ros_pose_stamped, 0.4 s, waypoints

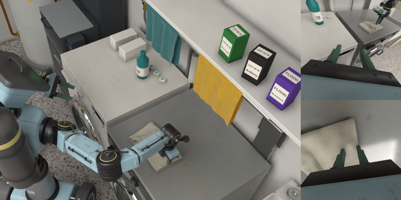R 85 -696 24, 0 0 -100, -73 -69 0, 35. L 270 -170 147, 17 -88 -45, -99 -15 -7, 58. Camera -727 -746 1422, 63 11 -77, 21 -98 3
right_pose: {position: {x: 0.0851, y: -0.6964, z: 0.0242}, orientation: {x: -0.918, y: 0.396, z: -0.001, w: 0.002}}
right_gripper: {position: 0.0347}
left_pose: {position: {x: 0.2701, y: -0.1699, z: 0.1475}, orientation: {x: 0.633, y: -0.568, z: 0.417, w: 0.320}}
left_gripper: {position: 0.0583}

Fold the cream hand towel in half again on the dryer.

right_pose: {position: {x: 0.0851, y: -0.6965, z: 0.0213}, orientation: {x: -0.918, y: 0.398, z: -0.001, w: 0.002}}
right_gripper: {position: 0.0348}
left_pose: {position: {x: 0.2699, y: -0.1700, z: 0.1473}, orientation: {x: 0.633, y: -0.568, z: 0.417, w: 0.320}}
